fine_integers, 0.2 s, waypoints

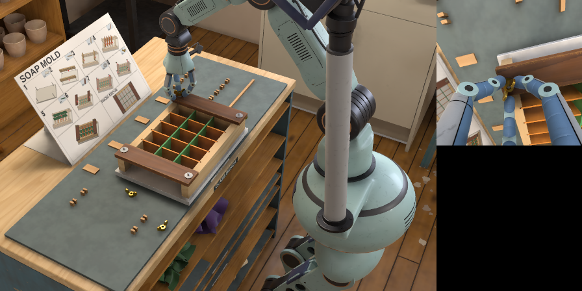R 510 -48 106, 0 -1 -100, -73 69 0, 22, tips 0 -15 147, 12 7 147, -25 15 146. Base. Camera -287 1176 1168, 35 -66 -66, -88 -48 1
51001,-4829,10562,12400,-28777,104,2218,0,-1470,14744,1187,739,14726,-2461,1456,14648,0,0,0

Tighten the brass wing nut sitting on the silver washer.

51009,-4806,10520,10995,-29327,101,1119,0,1379,13010,-1706,-1095,12328,513,-367,13044,0,0,1
